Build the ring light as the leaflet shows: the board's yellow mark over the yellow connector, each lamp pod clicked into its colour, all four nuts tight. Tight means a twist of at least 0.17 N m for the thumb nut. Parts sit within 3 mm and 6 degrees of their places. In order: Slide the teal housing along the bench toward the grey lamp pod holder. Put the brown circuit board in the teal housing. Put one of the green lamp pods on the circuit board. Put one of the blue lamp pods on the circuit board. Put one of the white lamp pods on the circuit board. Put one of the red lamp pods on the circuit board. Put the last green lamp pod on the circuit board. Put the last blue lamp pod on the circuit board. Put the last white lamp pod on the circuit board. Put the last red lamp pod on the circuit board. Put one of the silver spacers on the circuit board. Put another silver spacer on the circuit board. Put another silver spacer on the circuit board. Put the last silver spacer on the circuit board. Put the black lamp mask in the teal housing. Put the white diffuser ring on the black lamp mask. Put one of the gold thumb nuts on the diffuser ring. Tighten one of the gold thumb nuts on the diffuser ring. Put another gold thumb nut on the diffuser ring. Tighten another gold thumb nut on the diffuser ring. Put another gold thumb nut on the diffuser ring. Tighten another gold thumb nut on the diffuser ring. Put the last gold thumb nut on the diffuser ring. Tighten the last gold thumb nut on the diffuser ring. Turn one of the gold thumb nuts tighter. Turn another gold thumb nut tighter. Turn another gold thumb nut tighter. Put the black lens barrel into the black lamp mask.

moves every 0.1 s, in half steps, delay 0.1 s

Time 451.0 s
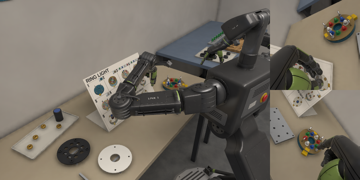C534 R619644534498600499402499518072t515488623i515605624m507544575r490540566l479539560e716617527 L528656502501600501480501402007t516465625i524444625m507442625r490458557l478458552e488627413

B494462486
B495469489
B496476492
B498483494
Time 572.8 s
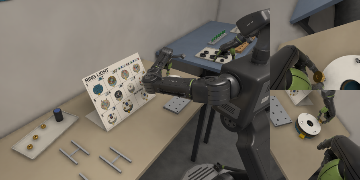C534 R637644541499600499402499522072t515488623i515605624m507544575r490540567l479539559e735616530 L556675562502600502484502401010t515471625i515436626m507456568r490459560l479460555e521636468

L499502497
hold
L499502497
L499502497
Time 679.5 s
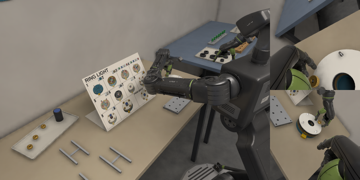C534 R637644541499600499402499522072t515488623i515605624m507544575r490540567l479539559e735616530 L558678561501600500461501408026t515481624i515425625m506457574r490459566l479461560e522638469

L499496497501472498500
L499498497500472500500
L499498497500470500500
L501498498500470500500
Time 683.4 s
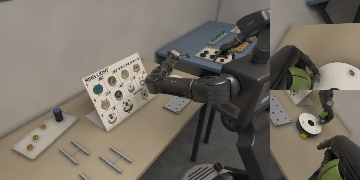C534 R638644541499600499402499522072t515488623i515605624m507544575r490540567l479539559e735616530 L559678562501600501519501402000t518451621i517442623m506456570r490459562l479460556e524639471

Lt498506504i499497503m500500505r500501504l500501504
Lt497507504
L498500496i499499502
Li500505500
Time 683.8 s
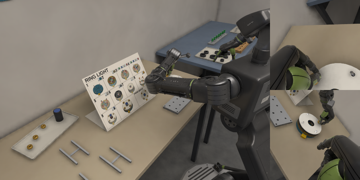C534 R637644541499600499402499522072t515488623i515605624m507544575r490540567l479539559e734616530 L559677563501600502519501402000t518451622i516438626m506457574r490460565l479461559e524639471

L498502496i500506500
Li501507500
L498500496i501508499
L498498496t499495498i502512496
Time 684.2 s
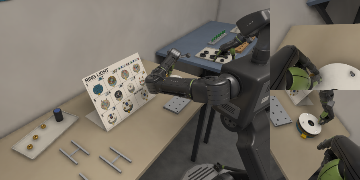C534 R637644541499600499402499522072t515488623i515605624m507544575r490540567l479539559e734616530 L559677563501600501519501402000t516456624i516442627m506456574r490460566l479461559e525639471

Lt501479490i504526488m500500497r500499498l500500498
Lt504465480i508538477r500500497l500500497
L498498496t505462477i508539475m500500497r500500497
Lm500500497r500500497l501500497
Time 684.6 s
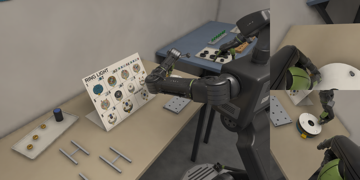C534 R637644541499600499402499522072t515488623i515605624m507544575r490540567l479539559e735616530 L559677562501600501519501402000t516454623i517446625m506456572r490460563l479461557e525639471

Lt505464477i508538475m500500497r500500497
Lm500500497l501499498
L498498499m500500497r500499497l500500498
Lm500500497l500500498
Lm500500497r500499497l500500498
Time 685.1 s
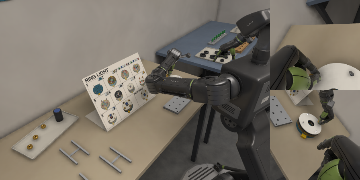C534 R637644541499600499402499522072t515488623i515605624m507544575r490540567l479539559e735616530 L559677562501600501519501402000t516453623i517446626m506456568r490460560l479460554e525639471

Lt505465478m500500497
Lr500499498l500499499
Lm500499498
Lr500499499l500499499
L499498497r500499499l500499499
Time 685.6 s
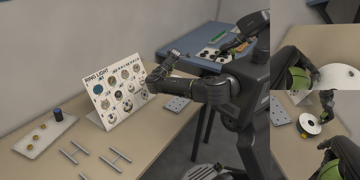C534 R637644541499600499402499522072t515488623i515605624m507544575r490540567l479539559e735616530 L559677563501600501520501402000t516453623i517446626m506455563r490458556l479459551e525639471

hold
Ll500499500
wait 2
L498498499500502500500
L498498499500506500500
L499498497502508501500
L498498496502506501500
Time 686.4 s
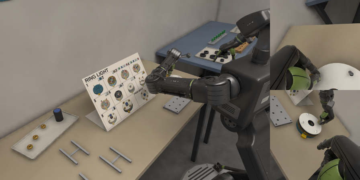C534 R637644541499600499402499522072t515488623i515605624m507544575r490540567l479539559e735616530 L559677563501600501517501401000t515453623i517446626m506455563r490457556l478458551e524639471

L497498498500506500500
L498498499500508500500
L498498499500508500500
L497498498500508500500
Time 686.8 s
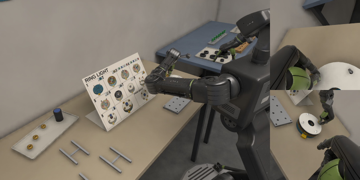C534 R637644541499600499402499522072t515488623i515605624m507544575r490540567l479539559e735616530 L559677562501600501512501401000t515453623i517446626m506455563r490457556l478458551e524639470

L498498496500508500500
L499498497500506500500
L498498499500506500500
L498498499500508500500
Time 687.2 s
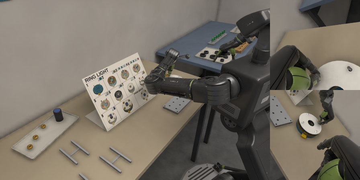C534 R637644541499600499402499522072t515488623i515605624m507544575r490540567l479539559e735616530 L559677562501600501506501400000t515453623i517446626m506455563r490457556l478458551e524639470

L498498499501508498500
L499498497500500500500
hold
hold
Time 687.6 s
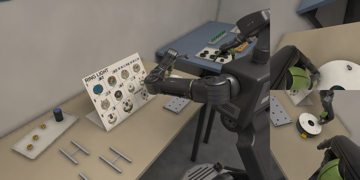C534 R637644541499600499402499522072t515488623i515605624m507544575r490540567l479539559e735616530 L559677562501600501503501400000t515453623i517446626m506455563r490457556l478458551e524639470

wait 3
Lt504471483i507533480m500500501r500500501l500500501
Lt501495496i502512493m500500502r500502503l500500503
Lt500522502i499487500m500501506r500502506l501502506
Lt500525501i499480500m500501509l501502507
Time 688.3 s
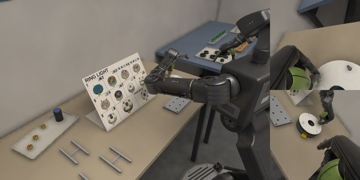C534 R637644541499600499402499522072t515488623i515605624m507544575r490540567l479539559e735616530 L559677562501600501503501400000t515455623i516446625m506455565r490459558l478458553e524639470

Lt500524501
Lm500500505r500500502l500501503
Lr500500502
Lr500500502
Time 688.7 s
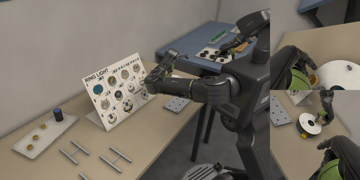C534 R637644541499600499402499522072t515488623i515605624m507544575r490540567l479539559e735616530 L559677562501600501503500400024t515480624i515426625m506456573r490460563l479461559e524639470

Lr500500502
Lr500500502
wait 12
L499498497500490500500
L499498497500480500500
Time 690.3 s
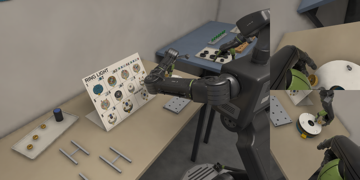C534 R637644541499600499402499522072t515488623i515605624m507544575r490540567l479539559e735616530 L559677562501600501503500400026t515482624i515426625m506456574r490460566l479461560e524639470

L501498498500478500500
L499498497500478500500
L499498497500478500500
L499496497502476501500
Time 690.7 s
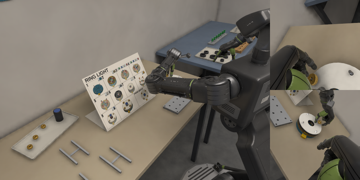C534 R637644541499600499402499522072t515488623i515605624m507544575r490540567l479539559e735616530 L559677563501600500519500402026t515482624i515426625m506456574r490460566l479461560e525639471

L499496497502476501500
L499498497500478500500
L499500497500478500500
L499498497500478500500
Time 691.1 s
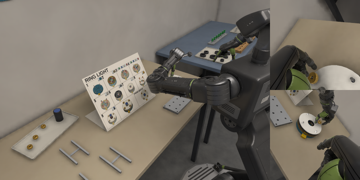C534 R637644541499600499402499522072t515488623i515605624m507544575r490540567l479539559e735616530 L559677563500600501536501407026t515482624i515426625m506456574r490460566l479461560e527640473

L499498497500478500500
L499498497500480500500
L499498497500486500500
hold
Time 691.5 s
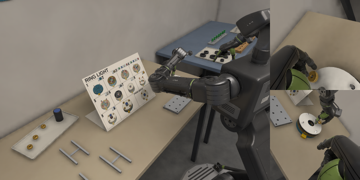C534 R637644541499600499402499522072t515488623i515605624m507544575r490540567l479539559e735616530 L559677563500600501551501414026t515482624i515426625m506456574r490460566l479461560e530640476

hold
Lt500496500i500504500
hold
Li500504500
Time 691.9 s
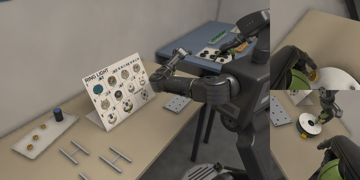C534 R637644541499600499402499522072t515488623i515605624m507544575r490540567l479539559e735616530 L559677563500600501553501415025t516481624i515426625m506456574r490460566l479461560e530640476

Lt500497500i500505500
hold
Lt500497501i500499500
Lt499497501
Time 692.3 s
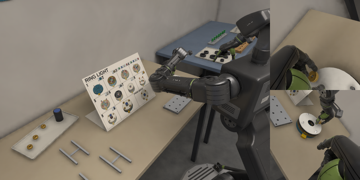C534 R637644541499600499402499522072t515488623i515605624m507544575r490540567l479539559e735616530 L559677563500600501553501415018t516476624i515430626m506456574r490460566l479461560e530640476

L500498496t499497501
Lt500495500
Lt500494500
Lt500494500
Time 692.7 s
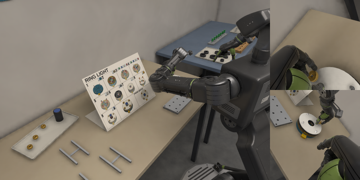C534 R637644541499600499402499522072t515488623i515605624m507544575r490540567l479539559e735616530 L559677563500600501553501415015t515472625i515428626m506456574r490460566l479461560e530640476

Lt500494500
Lt500494500
Lt500494500
Lt500495500
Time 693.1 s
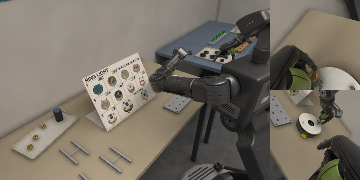C534 R637644541499600499402499522072t515488623i515605624m507544575r490540567l479539559e735616530 L559677563500600501553501415007t515464625i515428626m506456574r490460566l479461560e530640476

Lt500494500
Lt500498499i500502500
Lt501488495i501513497m500500499r500500499l500500499
Lt502476489i503526492m500500497r500500497l500500497
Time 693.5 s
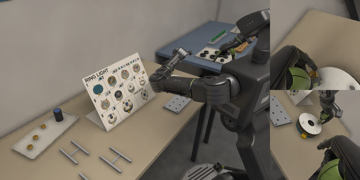C534 R637644541499600499402499522072t515488623i515605624m507544575r490540567l479539559e735616530 L559677563500600501553501415001t515459624i516429626m506456574r490460566l479461560e530640476

L499498497t505467481i506537484l501500497
Lt504472482i506534483m500500497r500500497
Lm500500497r500500497l501499497
L496500495m500500497
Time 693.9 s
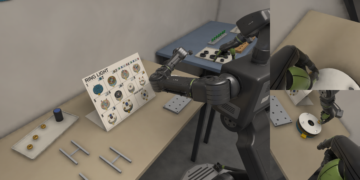C534 R638645541499600499402499522072t515488623i515605624m507544575r490540567l479539559e735616530 L559677563500600501553501415000t517445619i516438624m507456570r490460562l479461557e530640476

Lt498512506i500499502m500500504r500500504l500500504
L499498497500500500500
Li499500502
Li500503500
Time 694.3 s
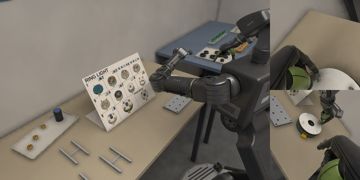C534 R637644541499600499402499522072t515488623i515605624m507544575r490540567l479539559e735616530 L559677563500600502553501415000t515454624i516438625m507456573r490460565l479461559e530640476

Li500505500
Li500506500
Lt500512500i499497500
Lt500525500i499483499
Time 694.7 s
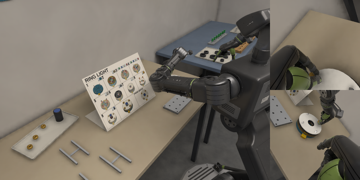C534 R637644541499600499402499522072t515488623i515605624m507544575r490540567l479539559e734616530 L559677563500600502553501415000t515457625i516441626m507456574r490460566l479461560e530640476

Li499479498
L498498496i500480498
Li500494500
Li500503501
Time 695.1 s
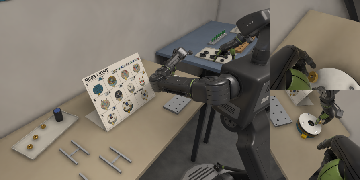C534 R637644541499600499402499522072t515488623i515605624m507544575r490540567l479539559e735616530 L559677563500600501553501415028t515480625i515420624m507456574r490460566l479461560e530640476

hold
hold
Li500502500
hold
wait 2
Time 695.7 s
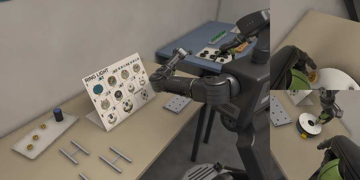C534 R637644541499600499402499522072t515488623i515605624m507544575r490540567l479539559e735616530 L559677563500600501553501415026t515482625i515425625m507456574r490460566l479461560e530640476

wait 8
L499498497500512500500
L499498497500526500500
L498496496502530501500
L498496496502530501500
